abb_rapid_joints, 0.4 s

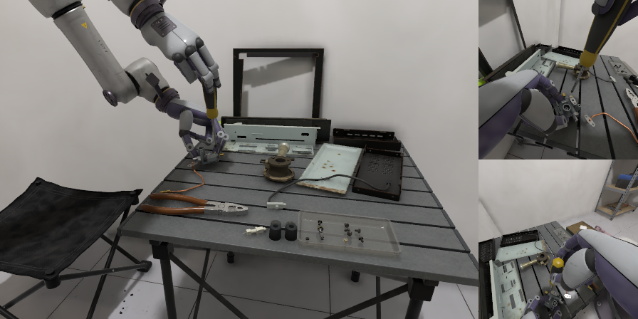R joints -30 88 48 118 -79 -3, 583 16 198, 52 -8 -85, -27 -96 -7, 19, tips 14 33 136, 24 68 138, 5 68 138, -11 28 71. L joints 17 95 61 -112 -35 83, 602 62 23, -30 -55 -78, -88 48 0, 31, tips 17 -29 136, 24 -73 137, 6 -79 137, -11 -28 70. Camera 145 -487 320, 66 63 -40, 69 -72 -1
T_ROB_R: MoveAbsJ [-29.8,87.5,48.3,118.3,-79.2,-2.7], vmax, fine, tool0;
T_ROB_R: g_MoveTo 18.5;
T_ROB_R: Set_thumb [13.9,33.3,136.4];
T_ROB_R: Set_index [24.0,68.2,138.0];
T_ROB_R: Set_middle [5.5,68.4,137.6];
T_ROB_R: Set_ring [-11.0,27.6,70.7];
T_ROB_L: MoveAbsJ [17.0,94.7,61.5,-111.6,-34.8,83.0], vmax, fine, tool0;
T_ROB_L: g_MoveTo 30.5;
T_ROB_L: Set_thumb [17.0,-28.9,136.2];
T_ROB_L: Set_index [24.5,-73.4,136.8];
T_ROB_L: Set_middle [5.5,-78.5,137.3];
T_ROB_L: Set_ring [-11.0,-28.0,70.4];

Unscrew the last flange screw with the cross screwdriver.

T_ROB_R: MoveAbsJ [-29.5,88.5,47.5,118.3,-79.0,-2.6], vmax, fine, tool0;
T_ROB_R: g_MoveTo 3.6;
T_ROB_R: Set_thumb [16.9,59.3,127.4];
T_ROB_R: Set_index [23.0,56.1,134.1];
T_ROB_R: Set_middle [5.5,54.4,130.6];
T_ROB_R: Set_ring [-10.9,28.0,71.1];
T_ROB_L: MoveAbsJ [17.1,95.2,61.1,-111.6,-34.6,82.8], vmax, fine, tool0;
T_ROB_L: g_MoveTo 15.9;
T_ROB_L: Set_thumb [14.0,-49.9,130.2];
T_ROB_L: Set_index [25.5,-68.4,135.8];
T_ROB_L: Set_middle [4.5,-62.5,131.3];
T_ROB_L: Set_ring [-11.0,-28.5,70.6];
